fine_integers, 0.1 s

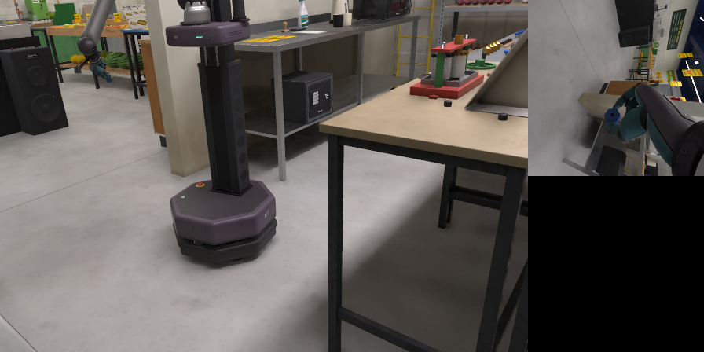R 135 -488 868, -63 17 -76, -27 -96 0, 15, tips 16 26 124, 16 68 125, 6 45 62, -10 43 56, -22 42 51. Base. Camera 1645 1146 1213, -81 -44 -40, -45 89 -6
13523,-48797,86794,-28376,3842,10527,1547,1560,2569,12390,1625,6760,12495,634,4472,6231,-1003,4288,5571,-2194,4185,5064,0,0,0

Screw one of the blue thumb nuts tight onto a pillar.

17971,-46441,89609,-29723,1654,8982,16,1790,4663,11786,1841,4698,11787,632,4474,6222,-1016,4315,5561,-2155,4185,5056,-4,7,-1
